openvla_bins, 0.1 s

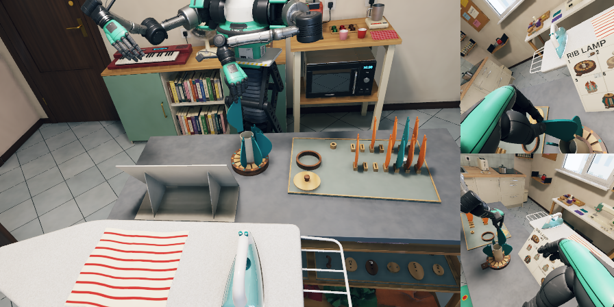R -364 -405 1230, 50 53 68, 45 52 -73, 96, tips 15 -12 123, 21 106 124, 4 106 125, -13 107 122, -28 104 102. L 20 -214 1237, 16 79 60, -36 -52 78, 0, tips 15 -40 125, 16 -54 126, 7 -44 66, -10 -41 59, -21 -41 54. Base. Camera 1764, -13 -76 -63

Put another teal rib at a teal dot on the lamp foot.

128 128 128 128 128 128 255 128 128 128 128 128 128 128 128 128 128 128 128 128 128 128 122 129 129 128 129 129 0 128 128 128 128 128 128 128 128 128 128 128 128 128 128 128 128 128 128
